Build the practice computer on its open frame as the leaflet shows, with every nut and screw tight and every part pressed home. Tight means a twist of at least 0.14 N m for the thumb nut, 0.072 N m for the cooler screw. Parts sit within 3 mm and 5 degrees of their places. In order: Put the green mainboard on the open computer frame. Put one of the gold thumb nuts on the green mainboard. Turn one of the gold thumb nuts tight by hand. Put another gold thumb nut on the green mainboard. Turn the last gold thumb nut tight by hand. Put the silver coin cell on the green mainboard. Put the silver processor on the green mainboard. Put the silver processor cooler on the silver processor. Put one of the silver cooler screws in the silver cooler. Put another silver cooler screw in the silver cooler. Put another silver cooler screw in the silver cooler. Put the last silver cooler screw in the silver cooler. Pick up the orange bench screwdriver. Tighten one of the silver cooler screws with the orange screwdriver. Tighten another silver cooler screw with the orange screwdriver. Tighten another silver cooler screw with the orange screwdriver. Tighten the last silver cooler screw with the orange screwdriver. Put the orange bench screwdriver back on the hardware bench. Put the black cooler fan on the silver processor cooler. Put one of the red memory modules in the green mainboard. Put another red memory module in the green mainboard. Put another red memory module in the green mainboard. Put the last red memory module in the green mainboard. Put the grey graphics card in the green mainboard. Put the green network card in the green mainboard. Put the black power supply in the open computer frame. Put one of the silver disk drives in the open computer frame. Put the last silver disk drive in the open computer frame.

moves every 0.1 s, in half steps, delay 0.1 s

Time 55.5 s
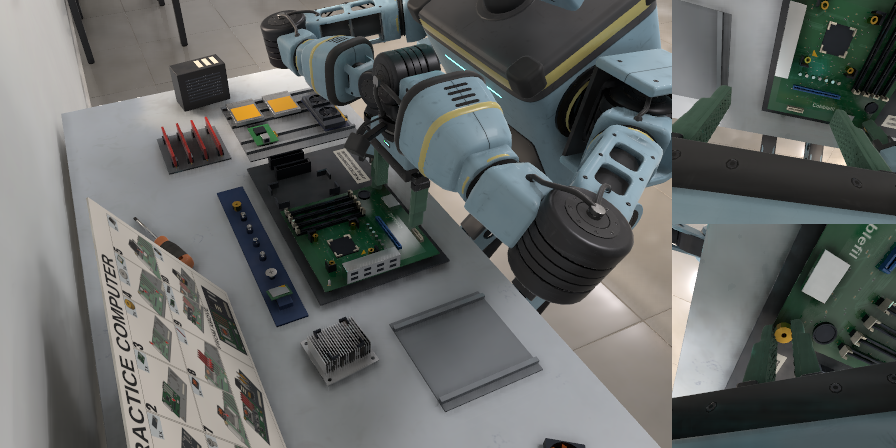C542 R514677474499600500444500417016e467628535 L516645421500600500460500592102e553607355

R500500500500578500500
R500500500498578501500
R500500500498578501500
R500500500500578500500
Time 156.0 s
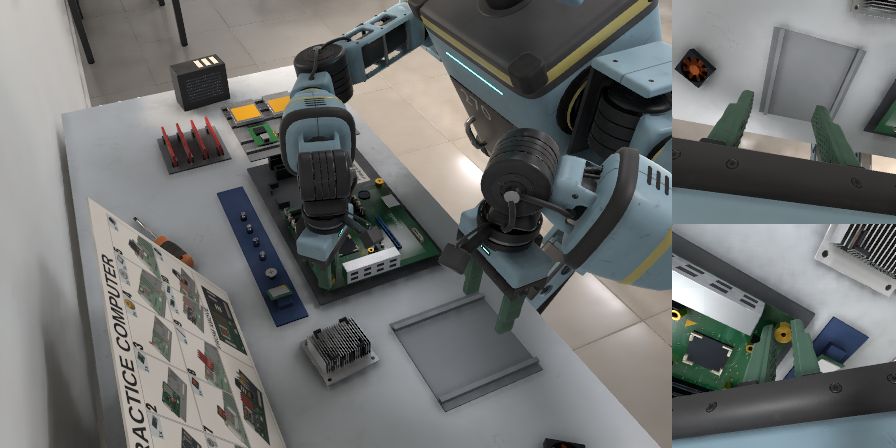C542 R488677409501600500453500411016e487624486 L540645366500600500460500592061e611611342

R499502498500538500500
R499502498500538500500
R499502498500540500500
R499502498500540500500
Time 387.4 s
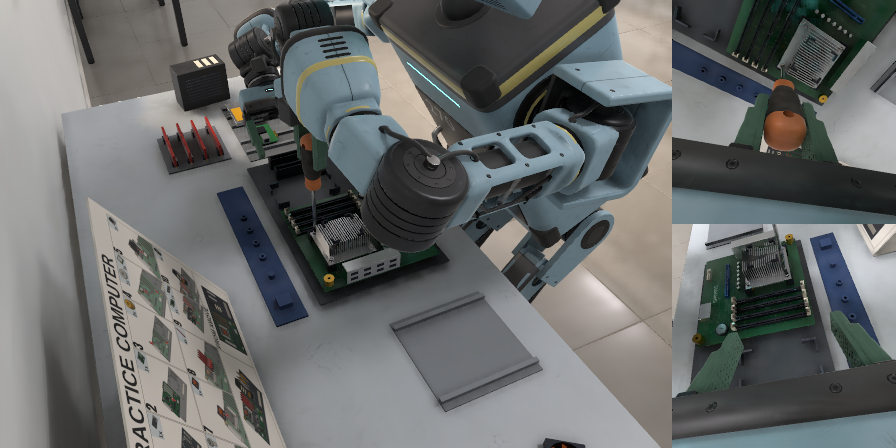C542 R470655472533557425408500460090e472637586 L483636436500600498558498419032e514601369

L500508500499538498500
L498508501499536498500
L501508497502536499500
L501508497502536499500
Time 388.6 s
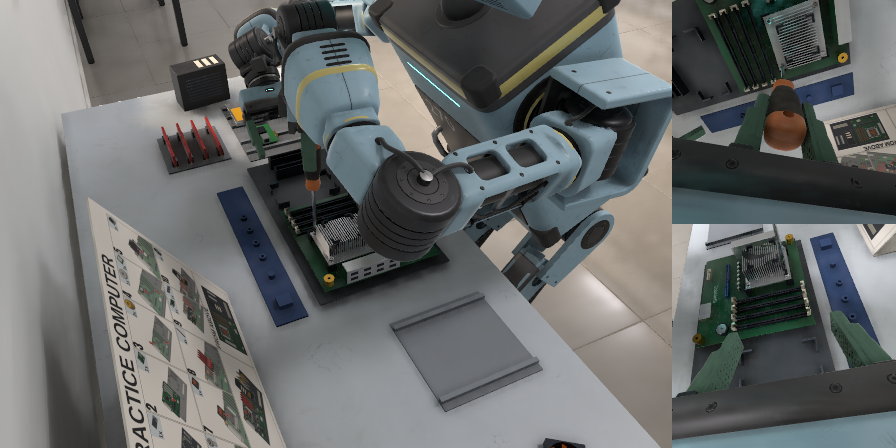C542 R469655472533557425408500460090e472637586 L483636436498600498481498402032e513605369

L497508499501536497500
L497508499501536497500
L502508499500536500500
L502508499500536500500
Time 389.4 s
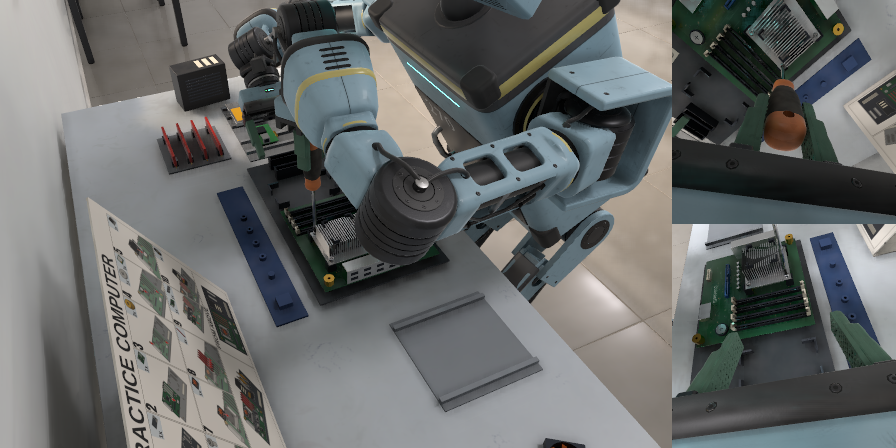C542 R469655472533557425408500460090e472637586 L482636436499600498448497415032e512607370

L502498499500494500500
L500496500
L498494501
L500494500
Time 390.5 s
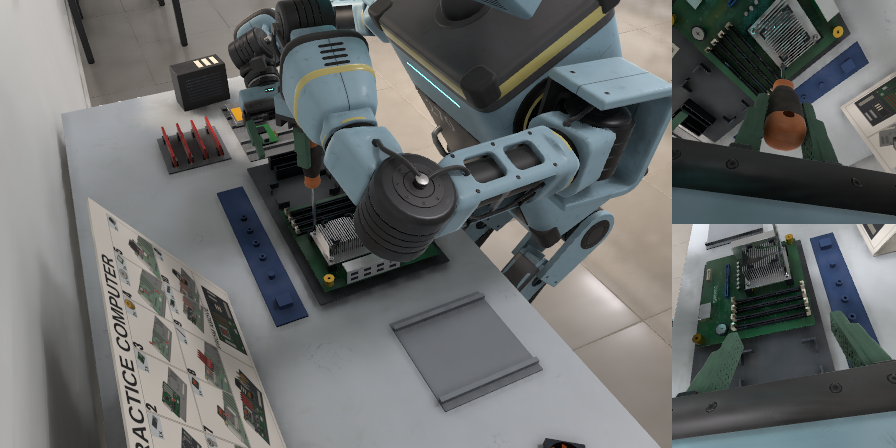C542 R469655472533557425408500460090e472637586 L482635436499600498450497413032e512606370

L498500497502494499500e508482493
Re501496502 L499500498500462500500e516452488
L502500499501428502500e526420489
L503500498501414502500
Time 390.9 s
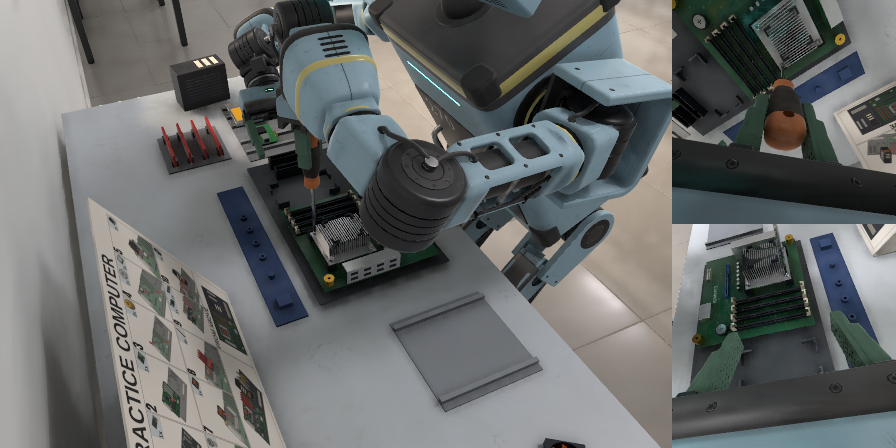C542 R469655472533557425408500460090e472637586 L482635435499600498476498403032e515596368

L500496500500412500500e511468498
L500498500500410500500
L500500500500410500500
L500500500500412500500e507480500
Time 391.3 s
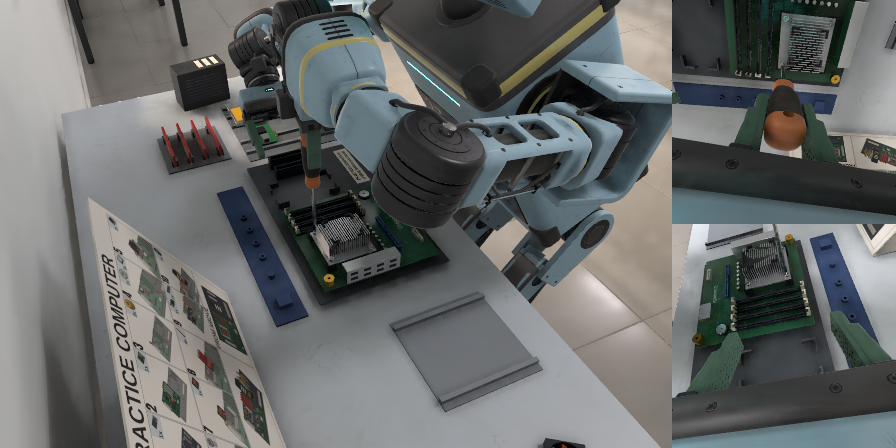C542 R469655472533557425408500460090e472637586 L483635435500600498543498410032e517591368

L500498500500410500500
L500498500500410500500
L500500500500410500500e508478502
L500500500500410500500
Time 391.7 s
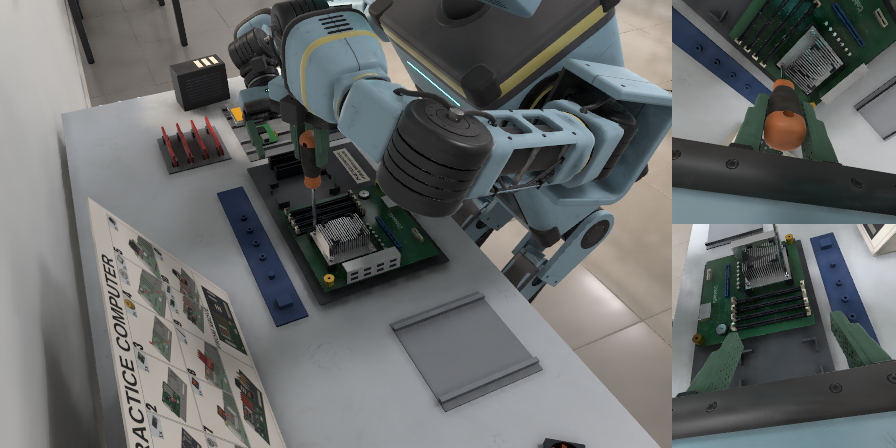C542 R469655472533557425408500460090e472637586 L483635435502600499590498457032e519586368

L499500503498412501500
L500500500500412500500
L500500500500410500500
L500500500500410500500
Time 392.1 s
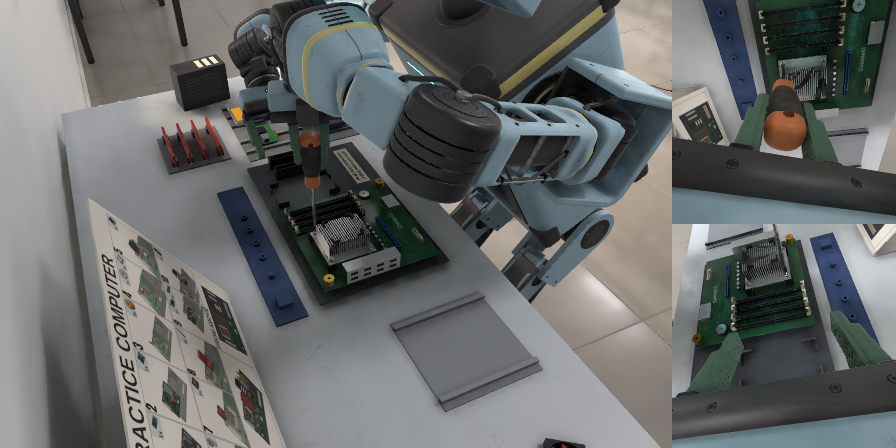C542 R469655472533557425408500460090e472637586 L483635436502600499597498523032e520583369

L500498500500410500500
L500498500500410500500e511476503
L500500500500410500500
L503500501499410503500
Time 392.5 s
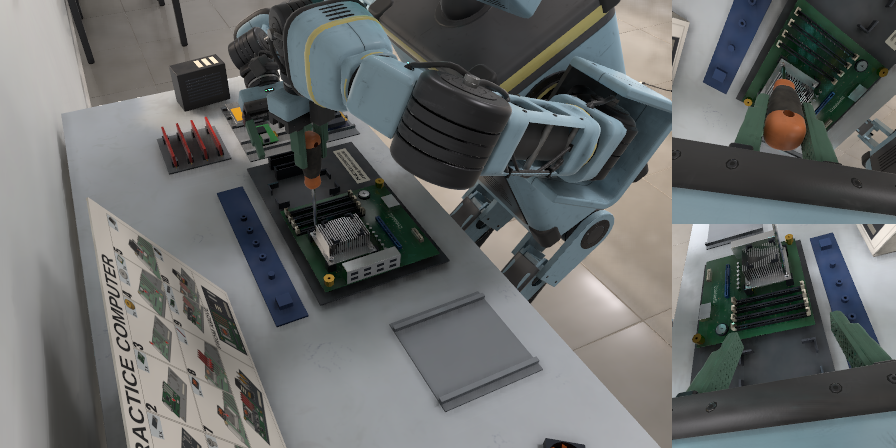C542 R469655472533557425408500460090e472637586 L482635436502600501560498580032e522578369

L503500501499412503500e513472506
L500498500500412500500
L497498499502410499500
L498500501500410500500e504494502
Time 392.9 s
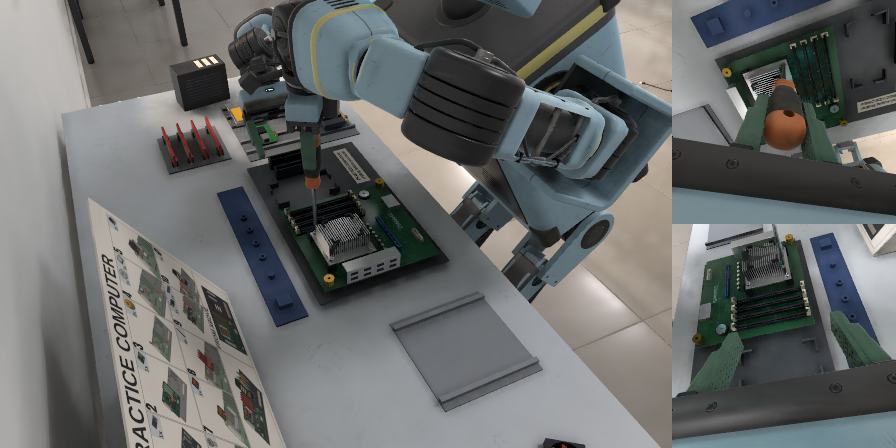C542 R469655472533557425408500460090e472637586 L482635436501600501497499600032e524573371

L500500500500412500500
L500498500500410500500e502500499
L498498501500410500500
L498500501500410500500e501494502
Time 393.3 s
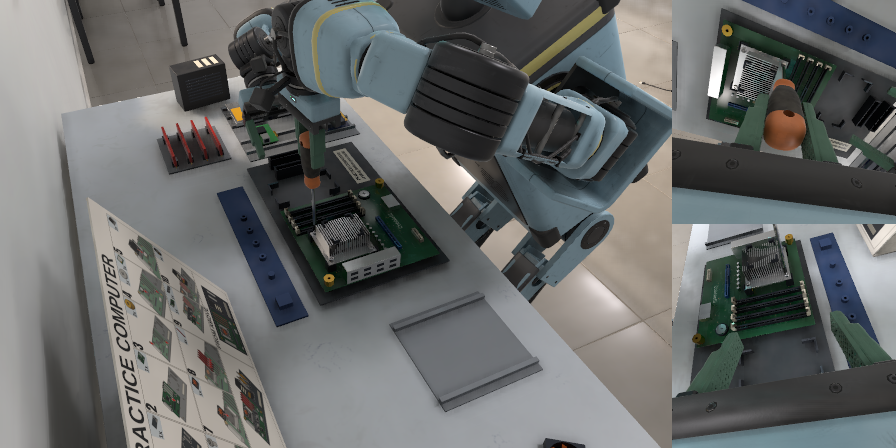C542 R469655472533557425408500460090e472637586 L482635436500600501434499575032e525572371

L503500501499418503500
L504500500499448503500
L500500500500482500500
hold
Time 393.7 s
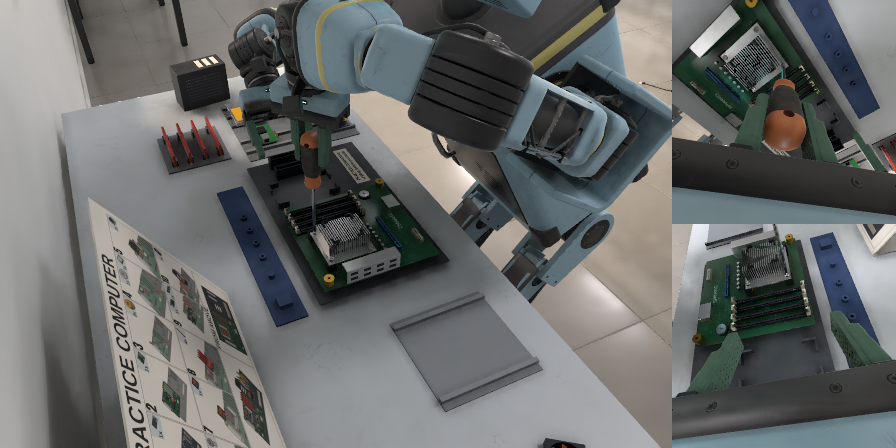C542 R469655472533557425408500460090e472637586 L482635436498600500410498544032e525570372

hold
hold
L502498499500500500500
hold
hold
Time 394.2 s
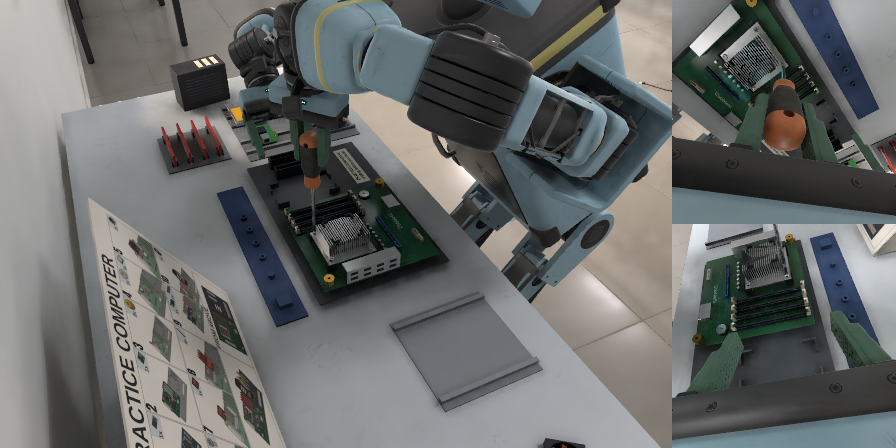C542 R469655472533557425408500460090e472637586 L482635436499600501410499544032e525571371

hold
hold
L498500501
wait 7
L500500500
L500502500
L500504500
L500506500
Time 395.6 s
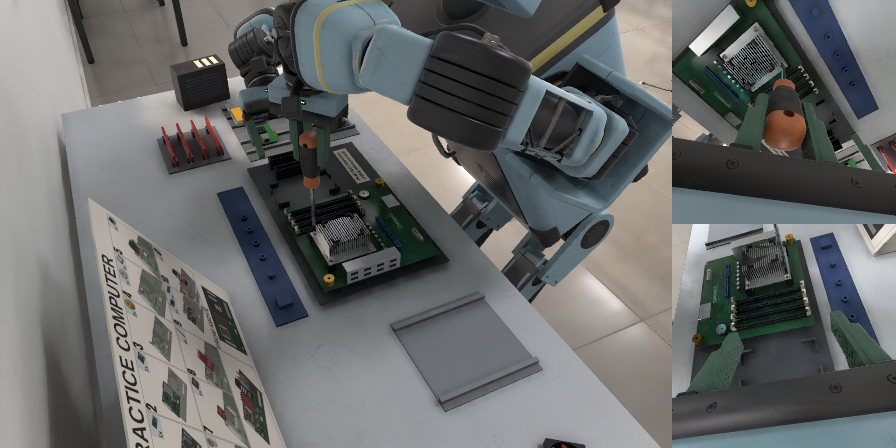C542 R469655472533557425408500460090e472637586 L482635436499600501410499544032e525571372

L500506500
hold
L498504501
L500504500
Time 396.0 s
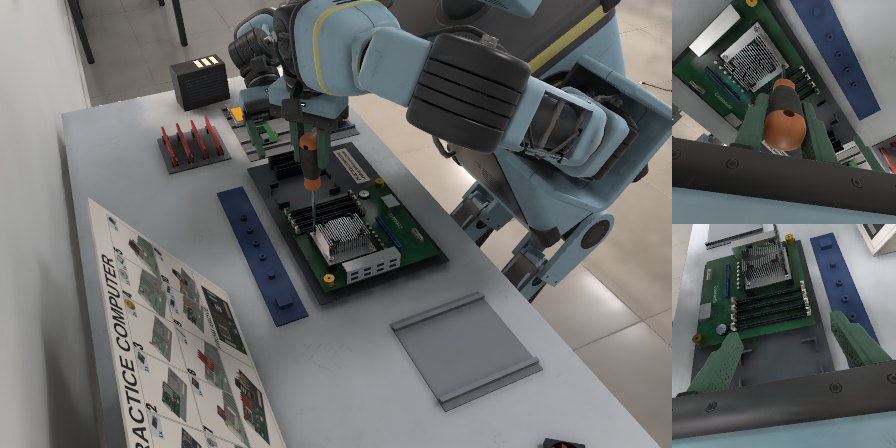C542 R469655472533557425408500460090e472637586 L482636436499600500410499544032e525571372

hold
hold
hold
L498504501
hold
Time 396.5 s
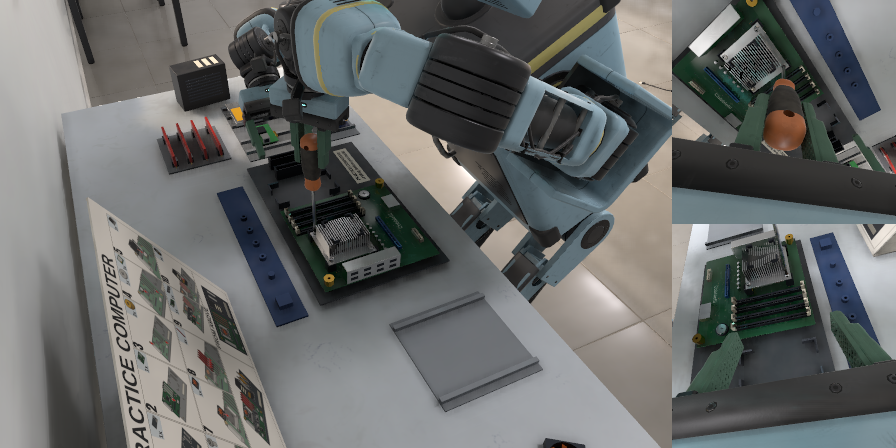C542 R469655472533557425408500460090e472637586 L482636436499600500410499544032e525571372

L500506500
hold
L500508500
L498508501500512500500
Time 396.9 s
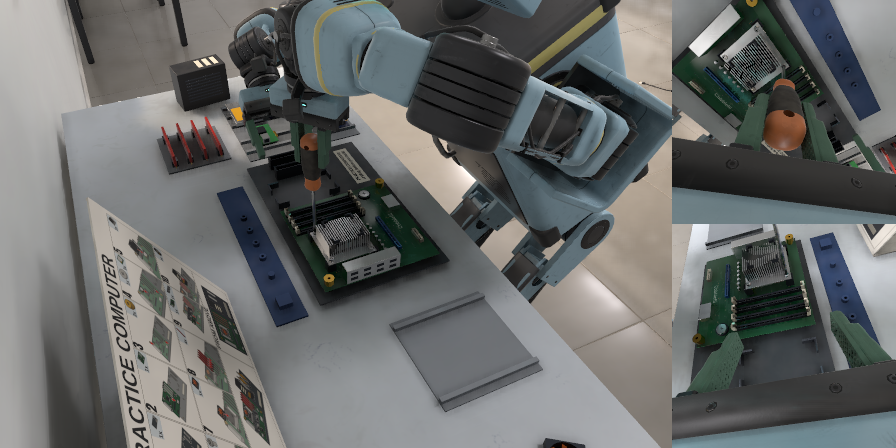C542 R469655472533557425408500460090e472637586 L483636436499600500410499544032e525571372

L500508500500536500500
L499508498502552499500
L499508498502558499500
L499508498502558499500
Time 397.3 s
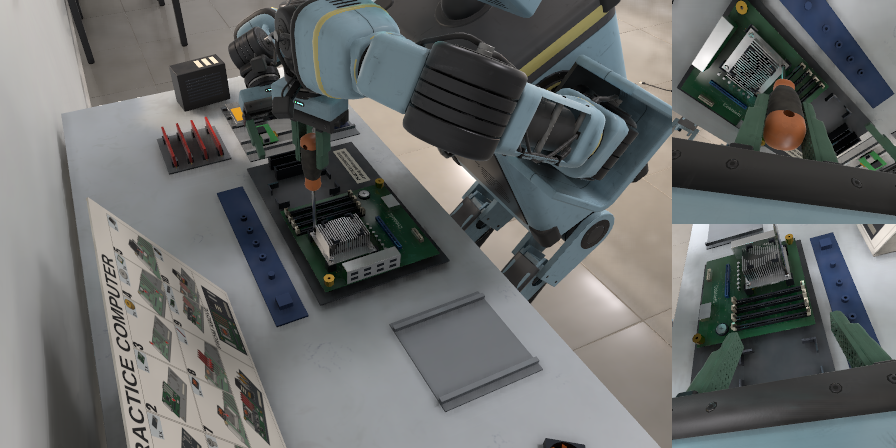C542 R469655472533557425408500460090e472637586 L482636436499600501426499567032e524575370

L501506502500558500500
L501506502500558500500
L501508497502558499500
L501508497502558499500
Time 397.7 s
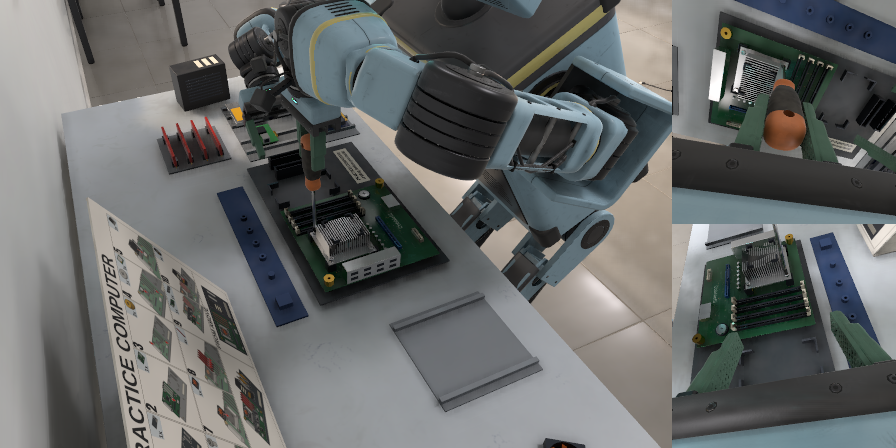C542 R469655472533557425408500460090e472637586 L483636436499600500461500592032e522579369

L501506497502558499500
L500506500501558497500
L500508500501558497500
L500508500501558497500
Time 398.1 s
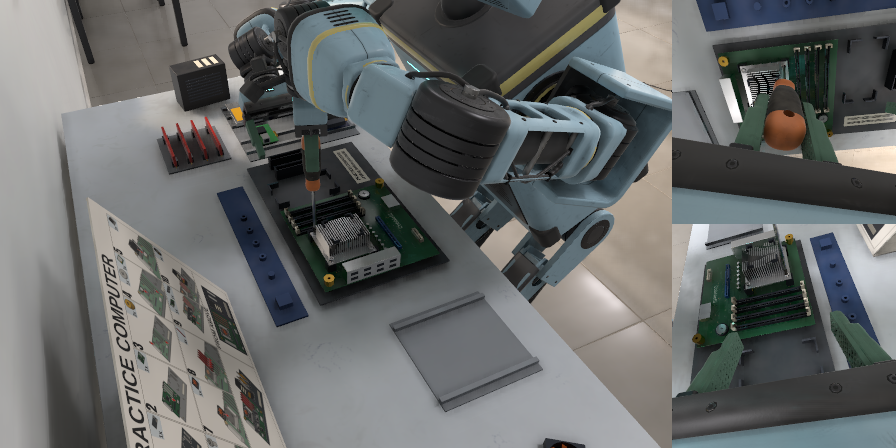C542 R469655472533557425408500460090e472637586 L482636436500600501504499600032e520583368

L502508496502558499500
L503508498502558499500
L501508502499558498500
L498508501498558497500
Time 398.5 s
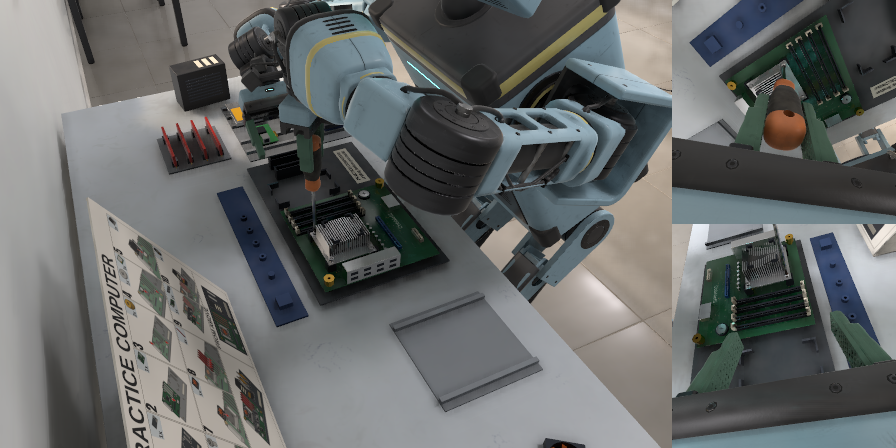C542 R469655472533557425408500460090e472637586 L483636435500600501545499589032e519587367

L501508497501558497500
L501508497501556497500
L502508499499558498500
L502508499499558498500
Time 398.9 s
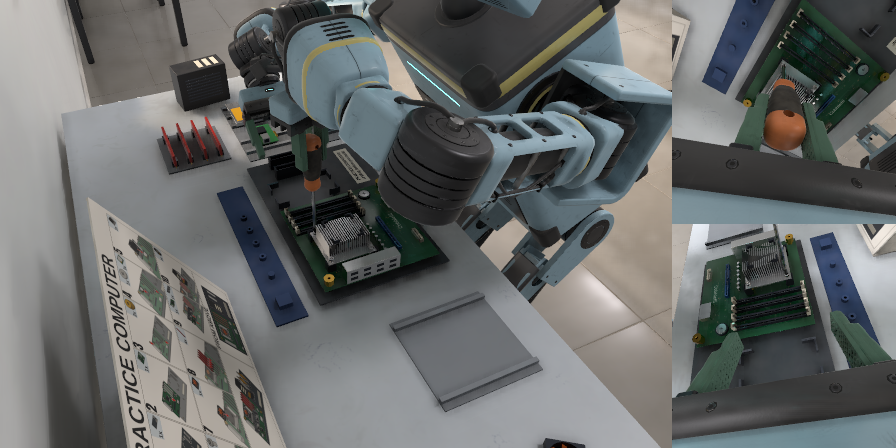C542 R469655472533557425408500460090e472637586 L482636435501600500578499562032e518591367

L502508499499558498500
L502508499499558498500
L500508496501558497500
L497508499500558496500
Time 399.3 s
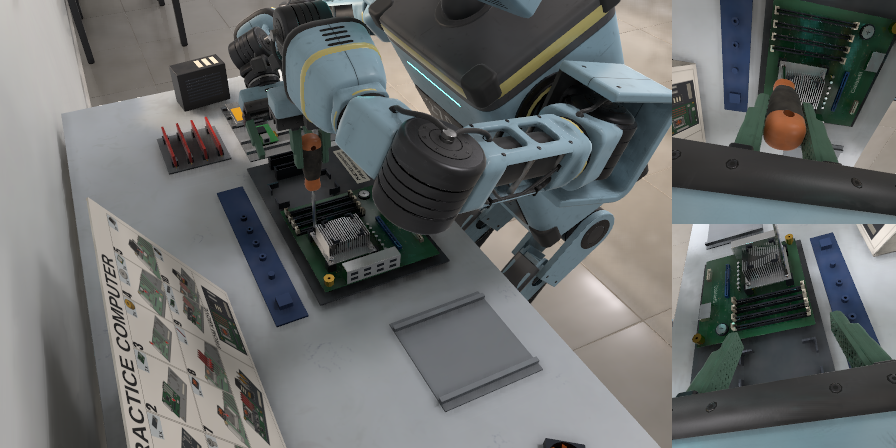C542 R469655472533557425408500460090e472637586 L483636435500600500597500523032e517594367

L498508501498558497500
L500508500499558498500
L503508498500558500500
L503508498500558500500
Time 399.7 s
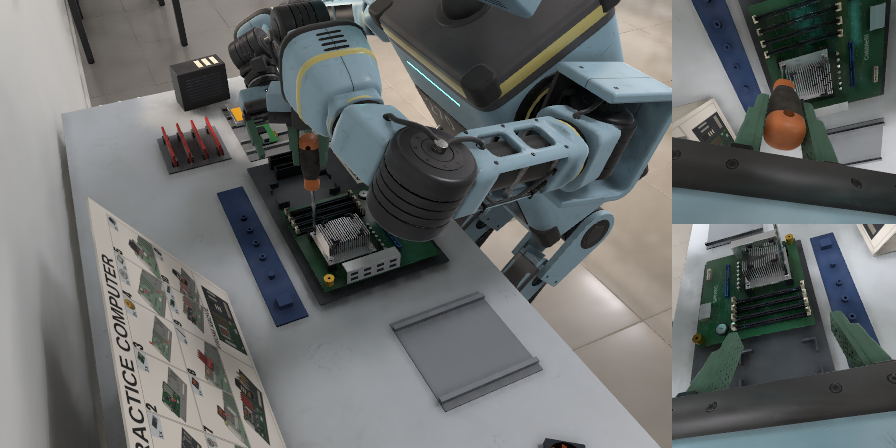C542 R469655472533557425408500460090e472637586 L482636436501600499598499480032e515597368

L500508500499558498500
L498508501498558497500
L500508500499558498500
L500508500499558498500
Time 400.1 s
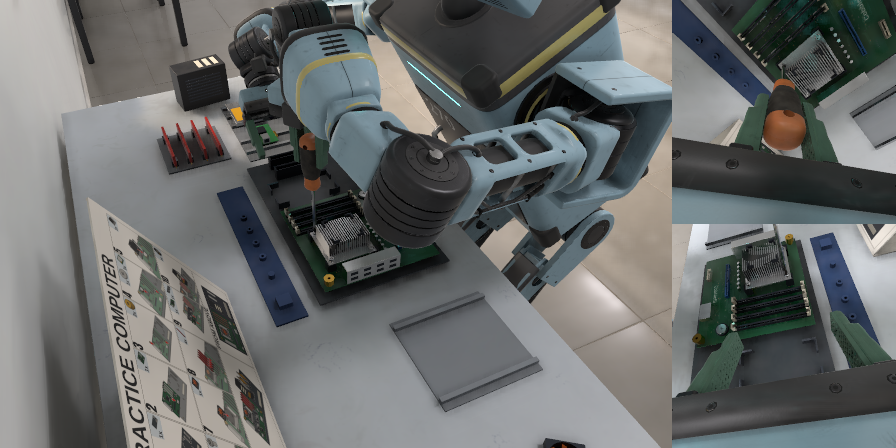C542 R469655472533557425408500460090e472637586 L482636436501600498581498441032e514600369

L500508500499558498500
L500508500499558498500
L503508498500558500500
L503508498500558500500
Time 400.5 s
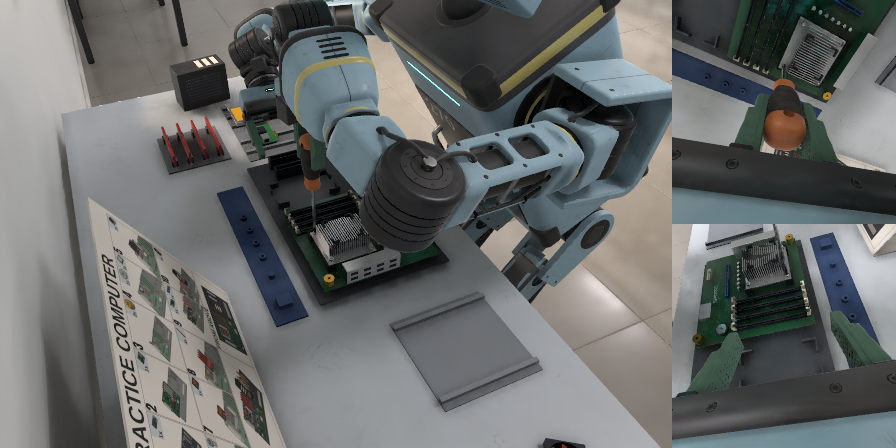C542 R469655472533557425408500460090e472637586 L482636436500600498548498412032e513602369

L498508497501560497500
L499508498499558498500
L499508498499558498500
L499508498499558498500
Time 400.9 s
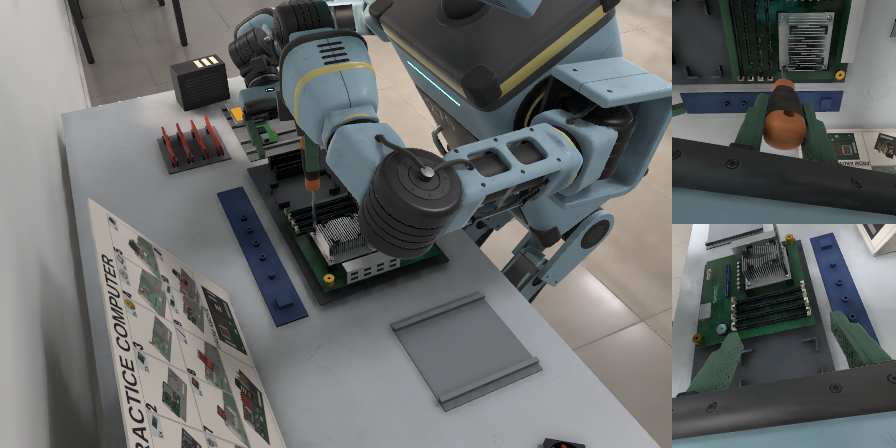C542 R469655472533557425408500460090e472637586 L482636436499600498506498400032e513605370

L502508496500558500500
L501508497500558500500
L499508498499558498500
L501502502497542499500
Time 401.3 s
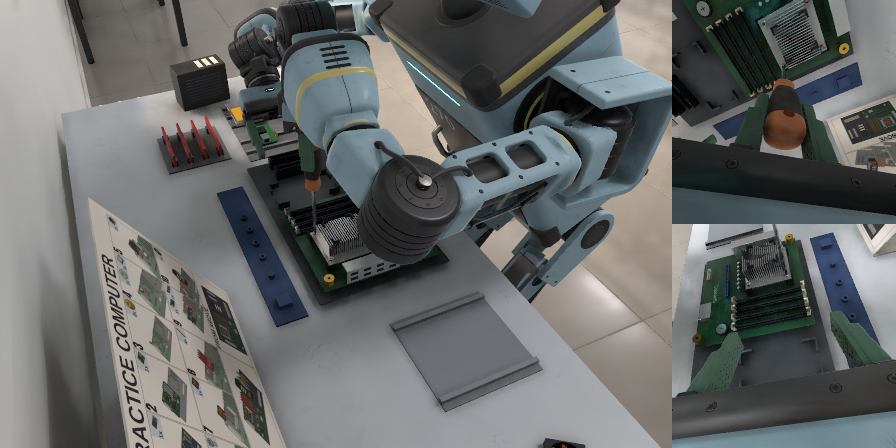C542 R470655472533557425408500460090e472637586 L482636436499600499463499407032e512607370

L503498501
L501498497500498500500
L502498499500490500500
L497496499499492498500
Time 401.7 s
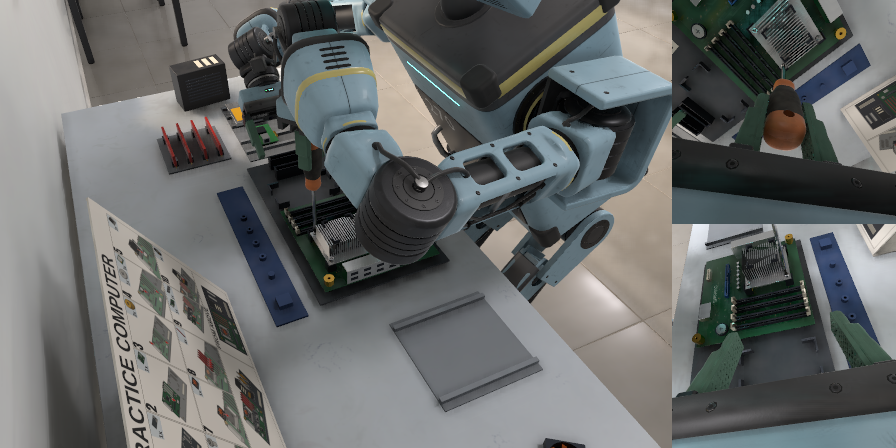C542 R469655472533557425408500460090e472637586 L483636436499600499454498411032e512607370

hold
L500494500
hold
L500496500
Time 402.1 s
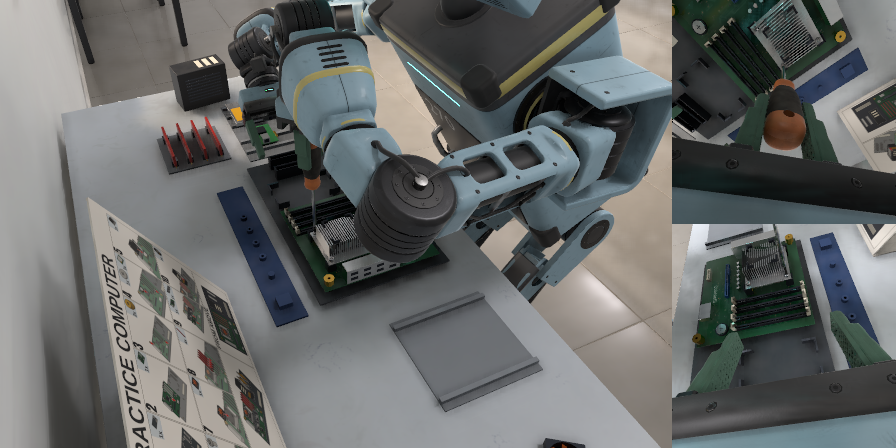C542 R469655472533557425408500460090e472637586 L482635436499600498456498410032e512606370

hold
hold
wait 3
Le506492494
L501498497503500501500e506492491
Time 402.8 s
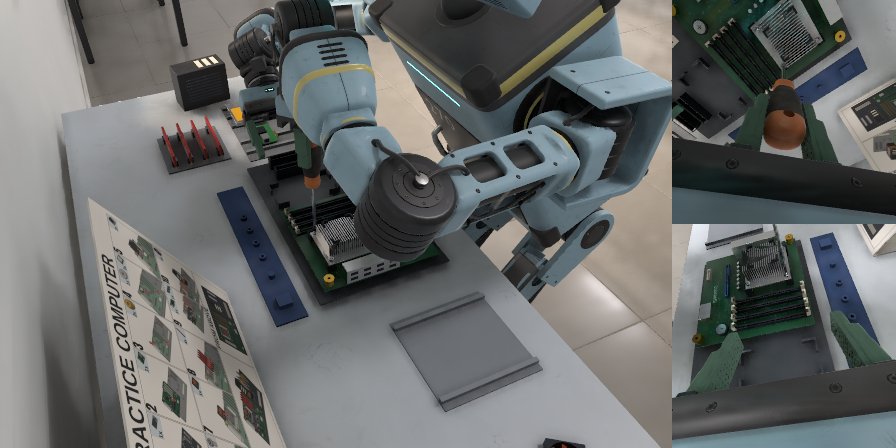C542 R469655472533557425408500460090e472637586 L482635436499600498456498410032e512606370

L501498497503480501500e513468487
L502500499500444500500e522434487
L499498498500418500500e524424493
L499500498500412500500
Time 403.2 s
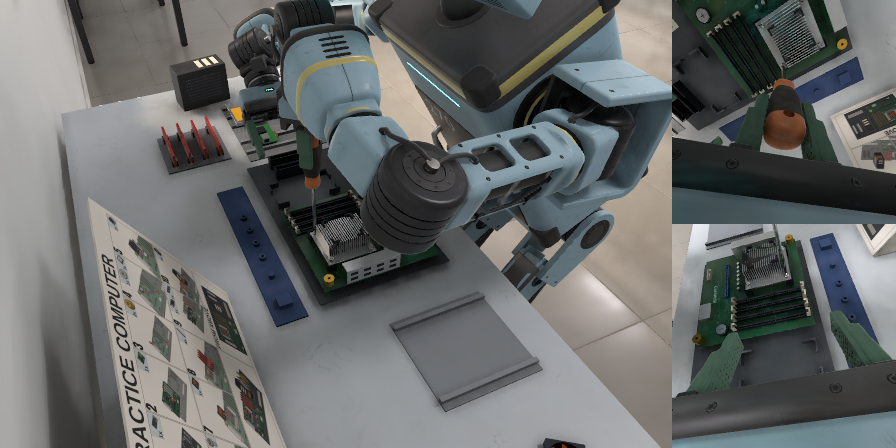C542 R469654472533557425408500460090e472637586 L482635435499600499483498402032e516594368

L500500500500410500500e509476499
L502498499501410502500
L501498497501410502500
L500498500500412500500e507478503
